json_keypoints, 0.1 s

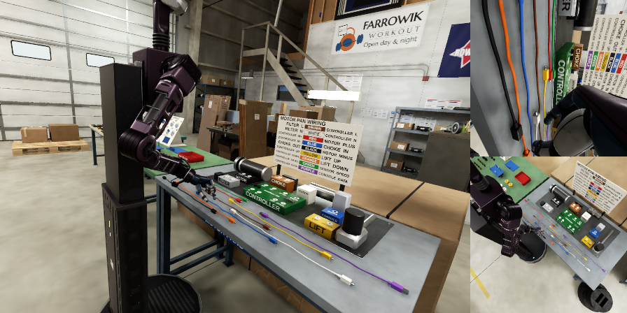R 177 -209 55, 4 -77 -64, 100 6 0, 14, tips 13 21 105, 13 58 105, 5 37 62, -8 34 56, -18 33 50. Base. Camera -332 -933 463, 64 73 -24, 77 -64 8
{"arm": {"points": [171.8, -116.9, 131.1, 159.9, -210.2, 54.7, 194.2, -208.2, 54.7], "thumb": [12.6, 20.6, 104.6], "index": [12.7, 58.3, 105.3], "middle": [5.4, 36.9, 62.4], "ring": [-8.3, 33.6, 56.0], "little": [-18.3, 32.7, 49.8]}, "base": [0.0, 0.0, 0.000]}

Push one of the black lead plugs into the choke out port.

{"arm": {"points": [171.2, -135.3, 101.1, 159.8, -227.6, 23.4, 194.4, -225.4, 23.5], "thumb": [12.1, 20.7, 104.9], "index": [12.7, 57.8, 104.9], "middle": [5.3, 36.9, 61.8], "ring": [-8.3, 33.6, 56.1], "little": [-18.1, 32.7, 49.6]}, "base": [0.1, 0.1, 0.000]}
